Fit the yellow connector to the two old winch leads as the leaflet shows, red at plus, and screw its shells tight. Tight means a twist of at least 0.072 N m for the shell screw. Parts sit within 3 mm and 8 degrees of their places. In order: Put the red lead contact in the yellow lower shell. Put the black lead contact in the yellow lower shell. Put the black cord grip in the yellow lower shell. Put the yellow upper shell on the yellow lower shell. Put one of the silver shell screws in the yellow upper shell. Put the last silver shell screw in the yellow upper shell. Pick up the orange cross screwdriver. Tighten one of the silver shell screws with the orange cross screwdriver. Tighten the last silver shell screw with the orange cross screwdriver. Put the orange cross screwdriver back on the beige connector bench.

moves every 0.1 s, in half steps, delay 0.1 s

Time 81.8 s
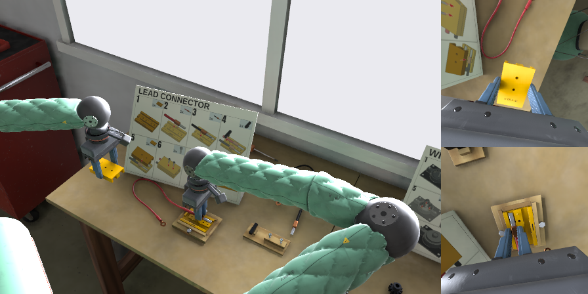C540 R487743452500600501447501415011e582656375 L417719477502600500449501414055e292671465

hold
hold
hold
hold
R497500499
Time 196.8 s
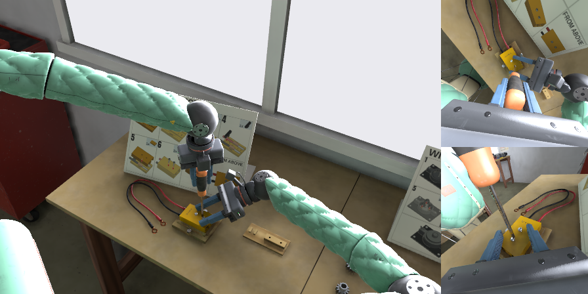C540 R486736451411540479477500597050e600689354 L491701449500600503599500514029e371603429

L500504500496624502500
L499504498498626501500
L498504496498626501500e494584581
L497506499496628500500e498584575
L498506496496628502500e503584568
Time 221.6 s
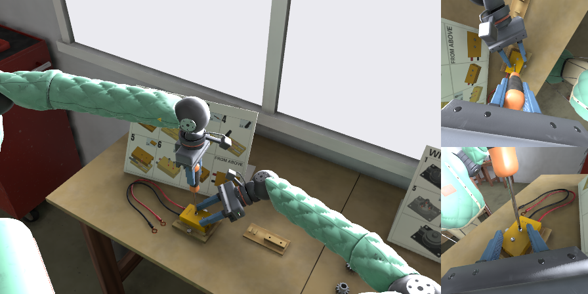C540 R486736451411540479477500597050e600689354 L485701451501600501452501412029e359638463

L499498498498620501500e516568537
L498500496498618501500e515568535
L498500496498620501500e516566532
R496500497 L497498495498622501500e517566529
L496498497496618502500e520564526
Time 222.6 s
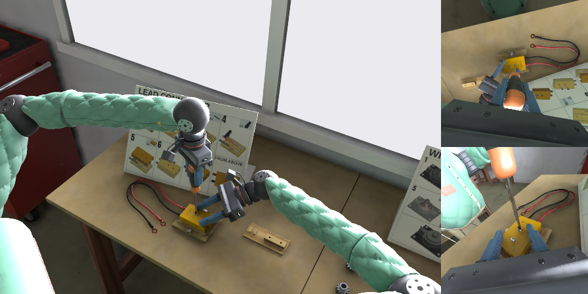C540 R485736451411540479477500597050e600689354 L485701453500600500451500587029e363666477

L496482497498468501500
L499486498500418500500
L500494500500392500500e497458486
L499496503500380500500e494454483
R497502499 L497496499502382499500e495456482
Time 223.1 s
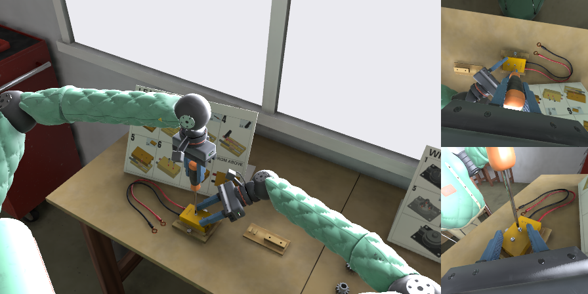C540 R486736451411540479477500597050e600689354 L485699452499600498415500552029e363661475

L497498499502378499500e495456482
L496496502500382500500e496454479
L495496503499382498500e497454477
L498496501500378500500e500452473
L497494495502378499500e504448471
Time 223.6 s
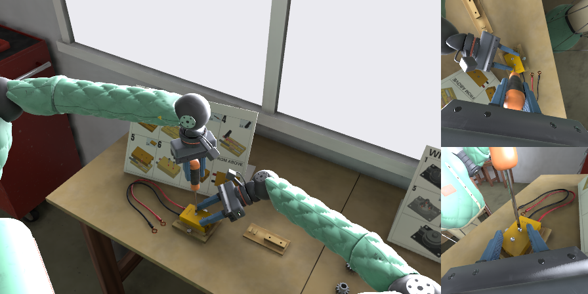C540 R486736452411540479477500597050e600689354 L485699452501600499413500450029e360648469

L496496496502374499500e506446468
L494496496502376499500e504446464
L496496497500374500500e509444460
L499496498500374500500e514442457
L497496499500374500500e515442454
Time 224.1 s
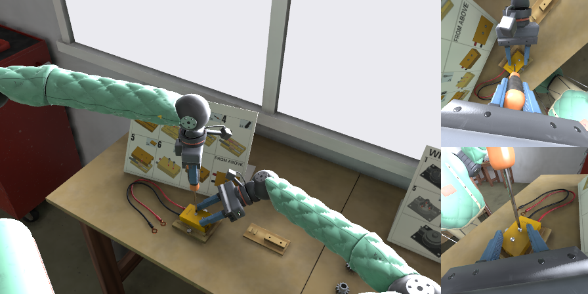C540 R486736452411540479477500597050e600689354 L486699451501600501506501400029e359632459

R496500497 L497496499500374500500e515440450
L496496496502376499500e520442447
R496502497 L496496496502372499500e527440442
L497496499500376500500e531442437
L499496498500374500500
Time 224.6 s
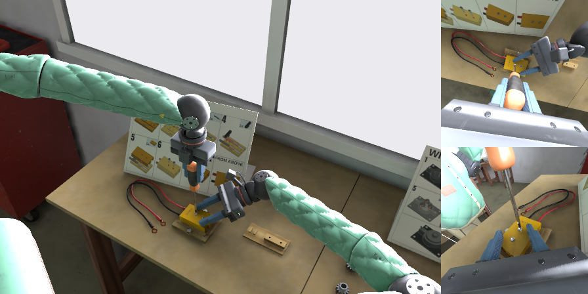C540 R486736451411540479477500597050e600689354 L486699452500600501588501452029e362614444

L499498498500374500500
L497498499500376500500
L497496499500388500500e549456428
L498496501500430500500e539474453
Le524496486
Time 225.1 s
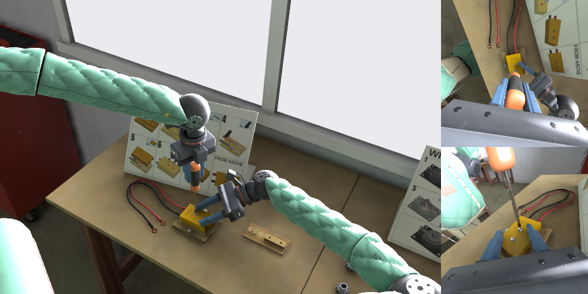C540 R486736451411540479477500597050e600689354 L486699453499600500578501562029e369599424

hold
L496496496502500499500
hold
R498500496 L497496495
hold
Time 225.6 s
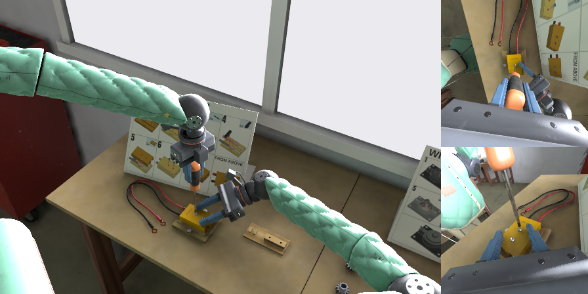C540 R485736452411540479477500597050e600689354 L486699453499600501575500566029e370597420

hold
L497498499
R496502497
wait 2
L497498499500502500500
R497502499 L499506498500512500500
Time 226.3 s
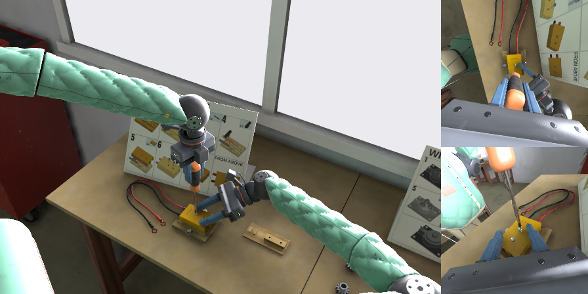C540 R486736451411540479477500597050e600689354 L486700453499600501575500566029e370597420

L499512498500528500500
L499508498500566500500
L496502500500602500500
L496500500500620500500
L497500499500624500500
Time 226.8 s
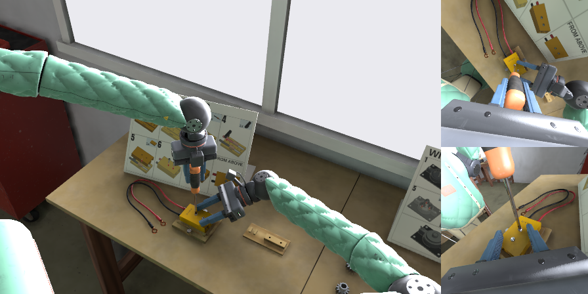C540 R486736451411540479477500597050e600689354 L486701452499600501599501517029e367603431

L496500497500626500500e488576587
R498500496 L499500498498626501500e490576579
L496500500497624499500e493578575
L496500502497628499500e496582572
L496500502497624499500e499580565
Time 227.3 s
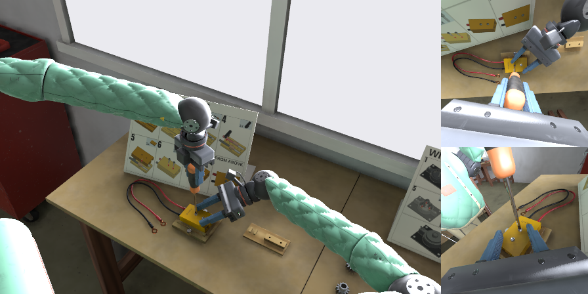C540 R486736451411540479477500597050e600689354 L486701451500600502557501418029e361620450

R496502497 L497498499500624500500e505578558
L499500498500624500500e506576553
L498500496500624500500e506574548
L498500496500624500500e509574545
L495500498499620498500e510570542
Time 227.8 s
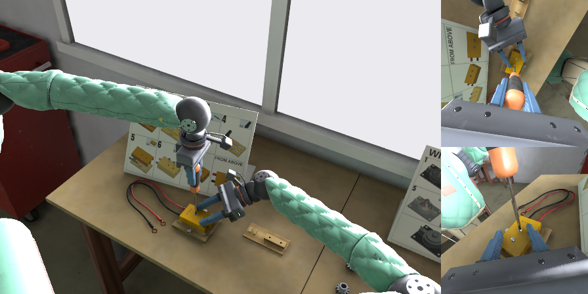C540 R486736451411540479477500597050e600689354 L485701451501600501452501412029e360638463

R497500499 L495500498499620498500e511570539
L499500498498620501500e515568535
R496502497 L499500498498620501500e520566530
L501500497498620501500e521564528
L497500495500622500500e517564525
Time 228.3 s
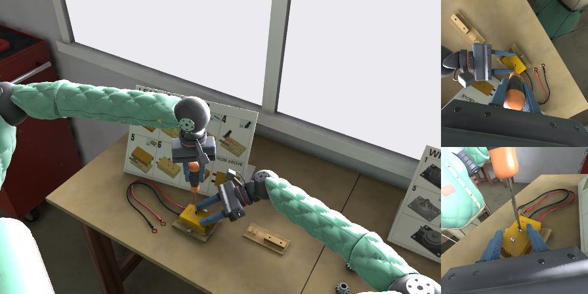C540 R486736452411540479477500597050e600689354 L484701452501600499400501500029e361653472

L497500495500620500500e519562524
L498500496498618501500e518558522
L496500497498620501500e521558519
L496494497498588501500
L496484497498530501500
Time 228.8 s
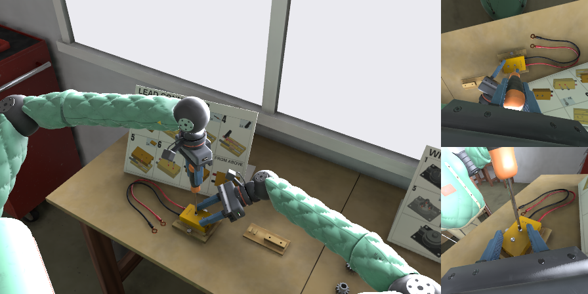C540 R486736451411540479477500597050e600689354 L485701453500600499451501587029e363666477

R497500499 L496480493501470502500
L499486494501420502500
L498494496500390500500e497458486
L496496500499382498500e492454484
L497496499502380499500e493452481
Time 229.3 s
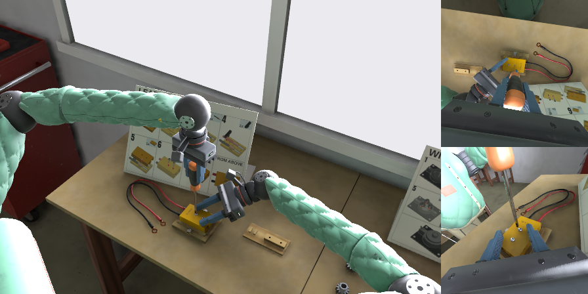C540 R486736452411540479477500597050e600689354 L485699452499600498414500552029e363662475

R496502497 L497498499500380500500e499456480
R499502498 L499496498500380500500e500454478
L498496501500380500500e499454476
L497496499502380499500e501452475
L496496497502380499500e502450472
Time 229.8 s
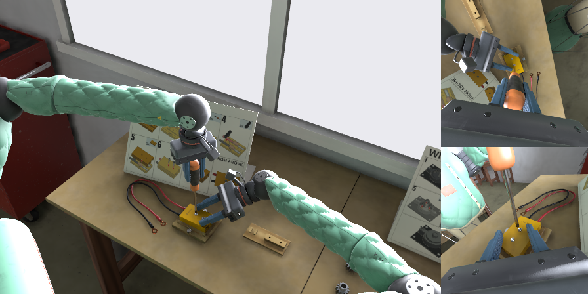C540 R486736452411540479477500597050e600689354 L485699451501600499413500450029e360647469

L496496497502376499500e504446469
R496502497 L497498499500372500500e509444464
L499496498500372500500e512442461
L498494501500374500500e512442456
L496494497502374499500e514442453
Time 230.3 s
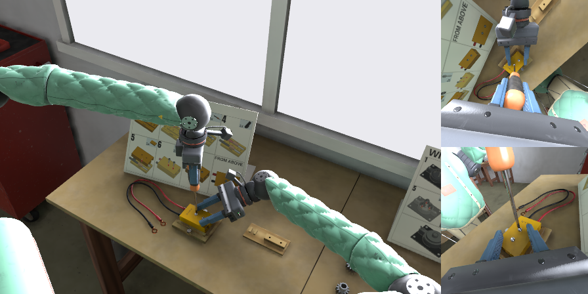C540 R486736451411540479477500597050e600689354 L486699451501600500507500400029e360631459

L496496497502376499500e516444452
L497498499500374500500e522442446
R497500499 L497498499500376500500e527442442
L497496499500376500500e531442437
R496502497 L496496496502374499500
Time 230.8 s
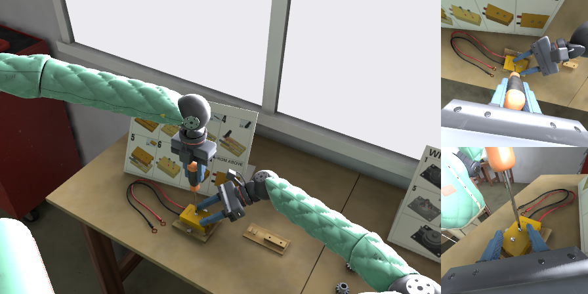C540 R486736452411540479477500597050e600689354 L486700452500600501588501452029e362614444

L496496497500374500500
L497496499500374500500
L499498498500386500500e553456427
L500498500501428502500e540474451
hold
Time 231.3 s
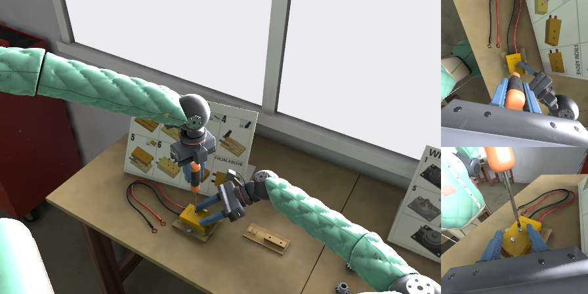C540 R486736451411540479477500597050e600689354 L486700453499600500578501563029e369599424

L496498502500498500500
hold
L497498495502502499500
R498500496 L497506495502512499500
L499512498500532500500
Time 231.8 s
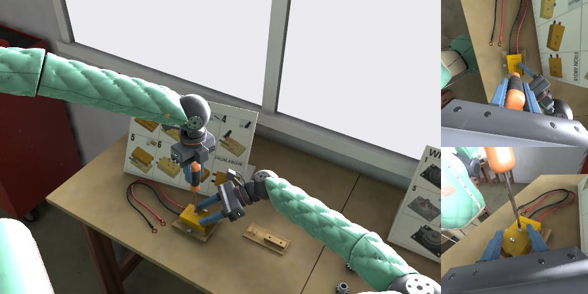C540 R485736452411540479477500597050e600689354 L486700453499600501576500565029e370597421

L498508501498570501500
L497502499500604500500
R496502500 L495498498499622498500e478566590
L494498496499626498500
L494498496499626498500
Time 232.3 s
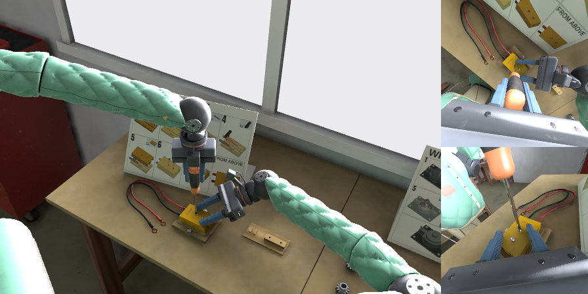C540 R486736452411540479477500597050e600689354 L486701452499600501600501503029e365607435

L496498496500624500500
L496498497498626501500e497580573
L496498497498626501500e500578567
L494498496498626501500e501578564
L494498496498626501500e504578561
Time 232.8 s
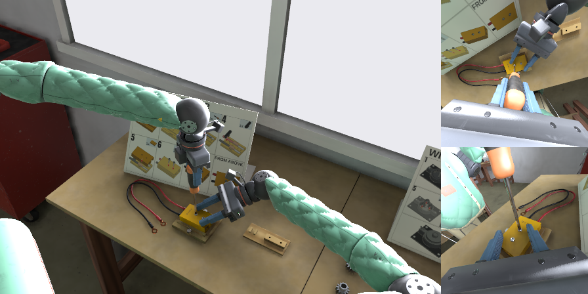C540 R486736452411540479477500597050e600689354 L486701451501600502536502407029e360624453

R499500498 L496498500496624502500e506578555
L497498499497624504500e510578551
L496498496499622503500e512574546
R496502497 L494498496498620501500e511570539
L495498498496620502500e513572538
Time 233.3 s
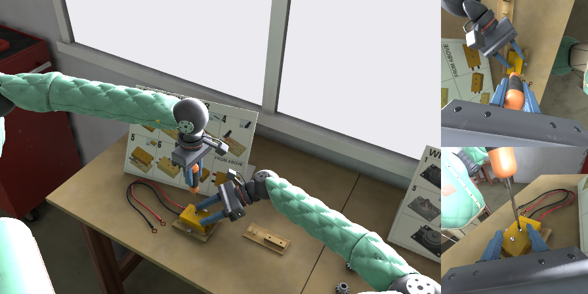C540 R486736452411540479477500597050e600689354 L484701451502600501441502419029e359641465

L497500499497618504500e518570536
R496500497 L497500499497620504500e521568532
L497500499497618504500e521564528
L496500497499620503500e522564525
R497502499 L496500497499620503500e522562522
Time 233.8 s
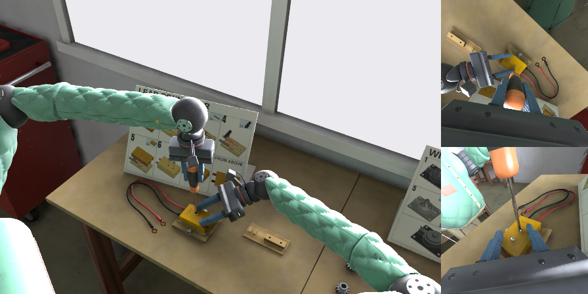C540 R486736451411540479477500597050e600689354 L484701452502600499403502523029e360656473

L496500500499622503500e524560521
L496500500499618503500e525554519
L499494498500584504500
L499486498500526504500
L498484496500464504500
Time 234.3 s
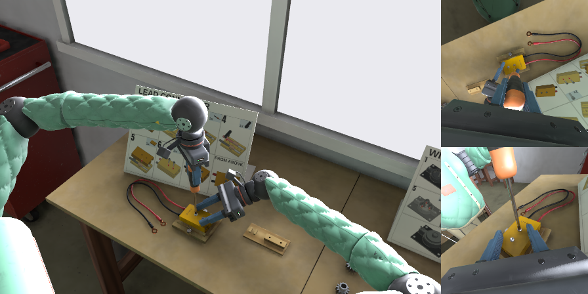C540 R485736452411540479477500597050e600689354 L485701453500600499457501590029e363668478

L496488496501414502500
R498500496 L496494496502388499500e492460484
L494494496501382497500e491454482
L496496500499380498500e495454480
L499496498500382500500e499454480
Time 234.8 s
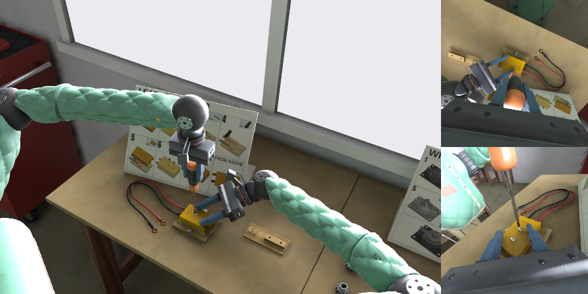C540 R486736451411540479477500597050e600689354 L484699452500600499405501530029e361658474

R497502499 L499496498500380500500e500454478
L499494498500380500500e501452475
L498496496502380499500e501450475
L497496495502378499500e504448471
L499496494502376499500e506446468
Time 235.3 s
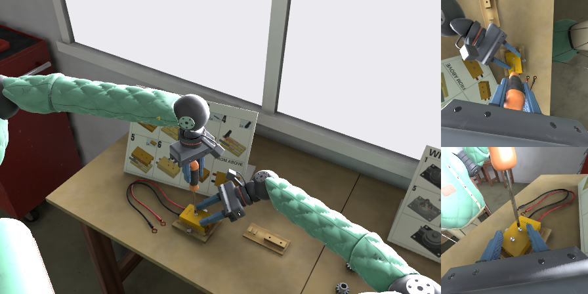C540 R486736452411540479477500597050e600689354 L484699451501600500428500431029e359644467

L499496498500376500500e509446464
L499496498500376500500e512444461
L500496500500374500500e512442456
L498496496502372499500e516440452
R496500497 L498496496502376499500e520442450
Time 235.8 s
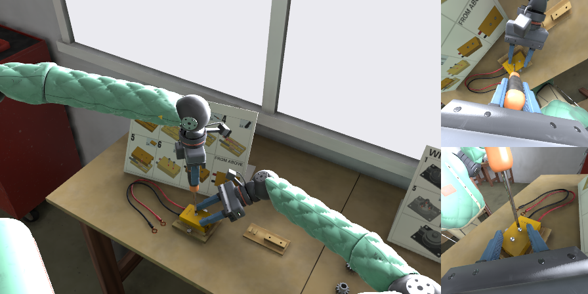C540 R486736452411540479477500597050e600689354 L485700451500600500520500402029e360628456

L498496496502374499500e523440444
L498498501500376500500e529444443
R497502499 L498496501500374500500e533442436
L498496501500376500500e537444435
L496496497502374499500e542444427
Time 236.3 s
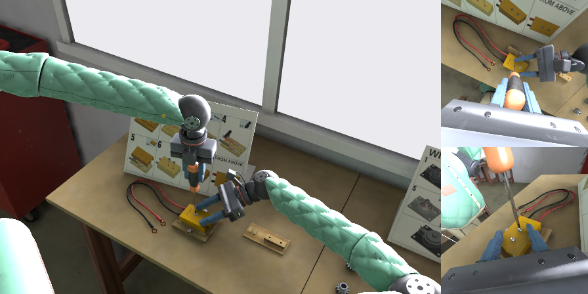C540 R486736452411540479477500597050e600689354 L486700452499600501599501486029e363611440

L497496499502374499500e546448423
L496496502500390500500
L498496501500432500500
hold
hold
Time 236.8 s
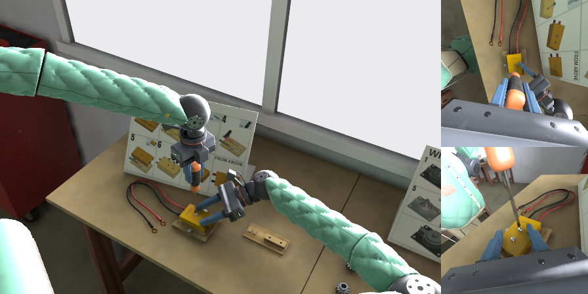C540 R486736451411540479477500597050e600689354 L486700453499600500575501566029e370597422

hold
hold
R498500496
L498496496
L498494496
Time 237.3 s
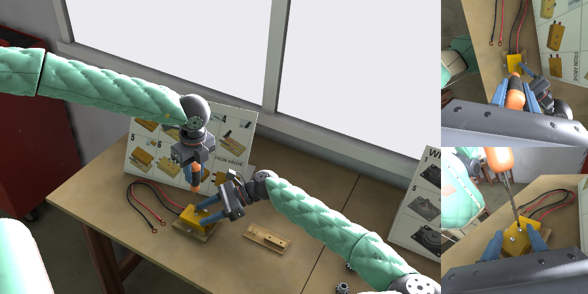C540 R486736452411540479477500597050e600689354 L486700453499600500576501566029e370597421

hold
R496502497 L496496497
hold
hold
L497504499500508500500
L498516501500520500500
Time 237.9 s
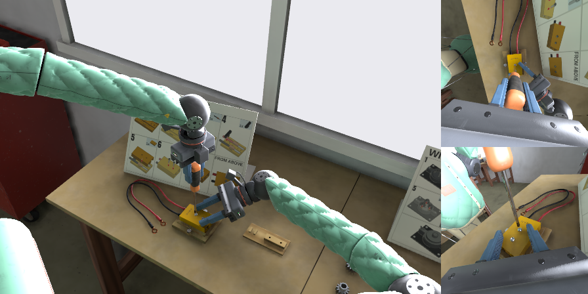C540 R486736451411540479477500597050e600689354 L486699452499600500576501565029e370597421

L498516501500554500500
L497504499500592500500
L496500497500618500500e480566589
L499502498498624501500e482572589
L499502498498626501500e486578588
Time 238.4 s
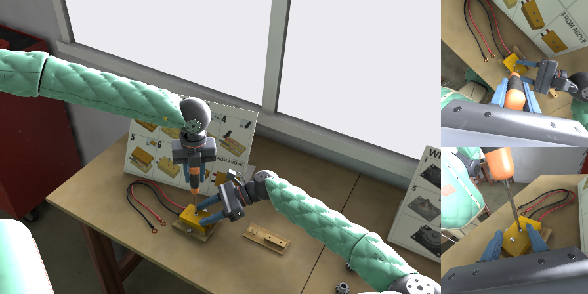C540 R486736452411540479477500597050e600689354 L486701452499600502600501501029e366605434

L497502499497626499500e489580584
R498500496 L496502497497628499500e487582581
L496502497497628499500e493582575
L496502497497626499500e496580567
L495502498497624499500e498580564
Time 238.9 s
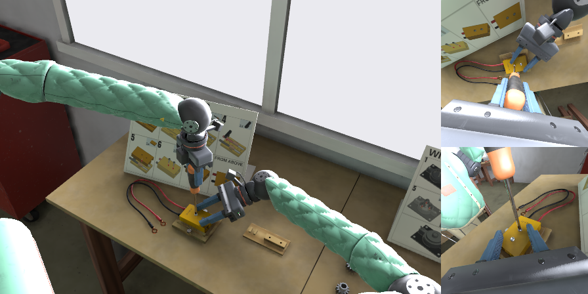C540 R486736451411540479477500597050e600689354 L486701451500600502544501410029e361622452

R497502499 L494502496499624498500e502580557
L496502496500628500500e506580555
L497500499498626501500e509578549
L497500499498624501500e512576546
L497500499498620501500e512574541
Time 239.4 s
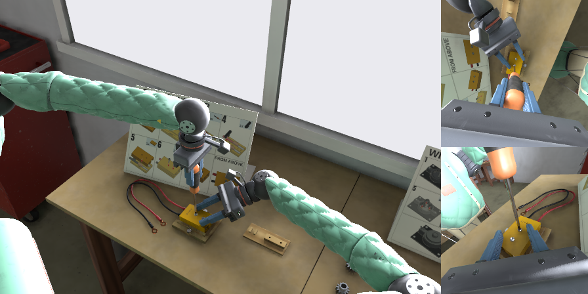C540 R486736452411540479477500597050e600689354 L485701451501600500439501421029e359639464

R496500497 L499500498498618501500e514568536
L497500499498620501500e516568532
L499500498498620501500e515568530
R496502497 L499500498498620501500e516566528
L496502496500618500500e517562525
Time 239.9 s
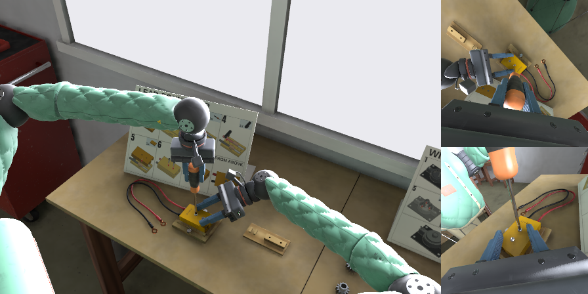C540 R486736452411540479477500597050e600689354 L484701452500600499401500515029e361655472

L494502496499620498500e516562523
L497502499498622501500e520560521
L499500498499602503500e523550515
L498492496499550503500e516524505
L496486496500488500500e505498497
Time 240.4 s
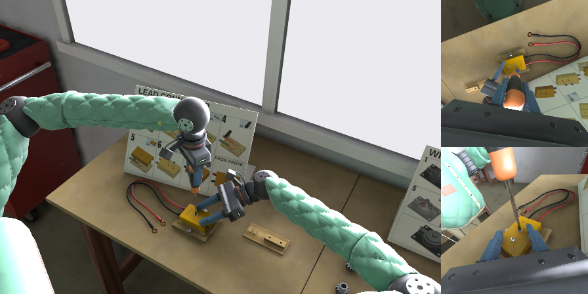C540 R485736452411540479477500597050e600689354 L485702453499600499452501588029e364667477

L496486496500432500500e498474492
R496500497 L496492496500398500500e496462488
L496496497500382500500e495458485
L497498499500380500500e495458482
L498496501500380500500e496456479
